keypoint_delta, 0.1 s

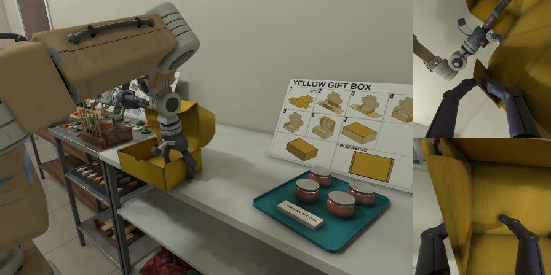R -91 360 709, 10 98 19, -80 -3 59, 65, tips 0 -41 146, 0 41 147. L -197 170 830, 80 4 -60, 49 55 67, 0, tips 0 6 145, 0 -9 146. Base. Camera 1178, -1 33 94, 100 3 0

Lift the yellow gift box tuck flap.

R497511500510498490501504495t500501499i500505503 L499497500501501499501501499t500472482i500541469 B500500500
